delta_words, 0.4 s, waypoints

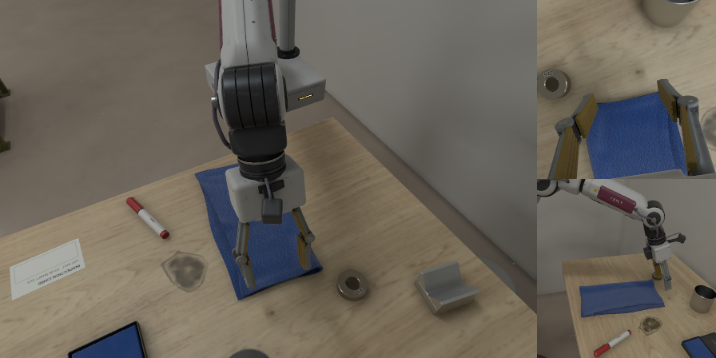R -3 510 267, 9 94 -33, -94 -3 -34, 82. Camera 1492, -3 74 67, 100 3 0

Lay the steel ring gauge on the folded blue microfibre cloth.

R right 107 down 12 away 2 tipright 1 close 1
